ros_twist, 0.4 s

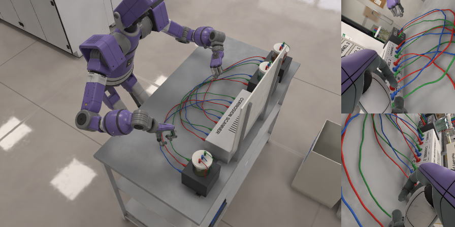R 513 -299 105, 44 -18 -88, 21 97 -9, 9, tips 18 30 106, 18 64 107, 7 43 74, -10 40 66. L 494 209 105, 46 -17 -87, -20 94 -28, 10, tips 18 -29 106, 18 -65 107, 6 -44 72, -10 -40 65. Base. Camera 1012 -948 1331, -38 51 -78, 83 56 -3

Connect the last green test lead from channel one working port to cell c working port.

right_twist: {linear: {x: -0.170, y: 0.001, z: -0.007}, angular: {x: 0.54, y: 0.24, z: -0.27}}
right_gripper: {position: 0.009}
right_thumb: {thumb_x: 0.000, thumb_y: 0.000, thumb_z: 0.000}
right_index: {index_x: 0.000, index_y: 0.000, index_z: 0.000}
right_middle: {middle_x: 0.000, middle_y: 0.000, middle_z: 0.000}
right_ring: {ring_x: 0.000, ring_y: 0.000, ring_z: 0.000}
left_twist: {linear: {x: -0.152, y: 0.144, z: -0.008}, angular: {x: 0.11, y: 0.32, z: 0.24}}
left_gripper: {position: 0.009}
left_thumb: {thumb_x: 0.000, thumb_y: 0.000, thumb_z: 0.000}
left_index: {index_x: 0.000, index_y: 0.000, index_z: 0.000}
left_middle: {middle_x: 0.000, middle_y: 0.000, middle_z: 0.003}
left_ring: {ring_x: 0.000, ring_y: 0.000, ring_z: 0.000}
cmd_vel: {linear: {x: 0.000, y: 0.000}, angular: {z: 0.000}}
